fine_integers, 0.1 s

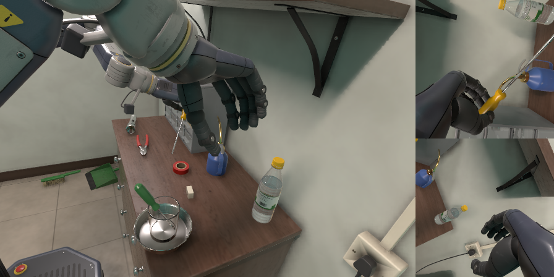R 486 -444 394, 37 -21 -91, 83 52 21, 50, tips 15 14 124, 21 79 126, 4 79 125, -13 80 121, -27 82 109. L 601 -6 244, 61 36 -70, -71 64 -29, 15, tips 16 -33 123, 21 -64 125, 4 -62 125, -13 -57 121, -28 -61 109. Camera 326 -677 538, 43 76 -49, 89 -43 11
48610,-44428,39406,13568,23382,-16,4977,1517,1435,12398,2069,7893,12569,359,7932,12498,-1262,7971,12113,-2740,8203,10927,60107,-569,24449,-10819,20896,556,1542,1554,-3256,12332,2134,-6374,12495,417,-6223,12495,-1250,-5705,12116,-2760,-6083,10906

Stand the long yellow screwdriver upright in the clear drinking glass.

48598,-44433,39363,13567,23379,-20,4964,1446,1398,12400,2050,7891,12522,362,7939,12494,-1259,7982,12111,-2731,8156,10910,60036,-5278,26281,-8949,20780,98,37,1705,-5158,11632,2032,-5123,12094,412,-5511,12240,-1250,-5606,12116,-2750,-6125,10909
